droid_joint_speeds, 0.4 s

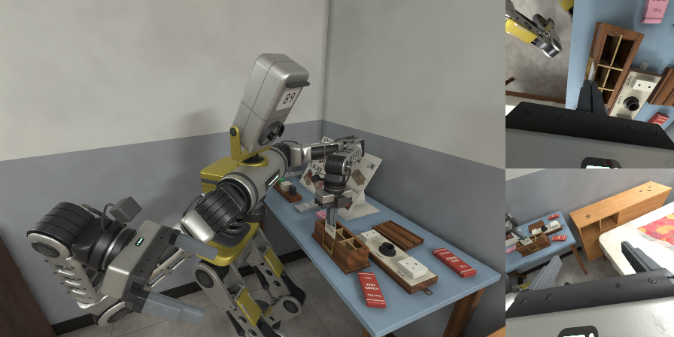R joints 135 133 -64 121 -51 100 -22, 179 -434 339, 80 38 -46, 46 -88 6, 110. L joints 93 33 -82 131 97 -96 53, 290 82 140, 1 0 -100, 71 71 1, 1. Torso joints 329. Base. Camera 382 -630 628, -44 81 -38, 89 46 -5

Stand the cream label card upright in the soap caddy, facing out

[0.00, 0.00, 0.00, 0.00, 0.00, 0.00, 0.00, 0.00, -0.02, -0.02, -0.01, -0.02, -0.01, 0.02, 0.00, 1.00, 0.000, 0.000, 0.000, 0.000]
